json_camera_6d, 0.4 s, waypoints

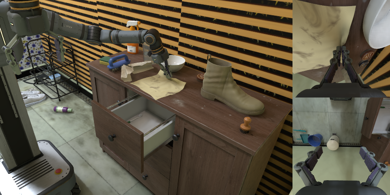R -284 -83 616, -1 85 53, 71 -37 60, 106. L 122 -123 1241, 41 78 47, 71 -60 36, 2. Camera 813, 0 -85 -53
{"right": {"position": [-0.284, -0.083, 0.616], "rotation": [-0.707, -0.380, 0.597, 0.707, -0.369, 0.603], "gripper": 0.106}, "left": {"position": [0.122, -0.123, 1.241], "rotation": [-0.567, -0.189, 0.802, 0.715, -0.596, 0.365], "gripper": 0.002}}

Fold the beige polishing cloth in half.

{"right": {"position": [-0.284, -0.083, 0.616], "rotation": [-0.707, -0.377, 0.598, 0.708, -0.370, 0.602], "gripper": 0.106}, "left": {"position": [0.073, -0.105, 1.207], "rotation": [-0.500, -0.233, 0.834, 0.640, -0.748, 0.176], "gripper": 0.002}}
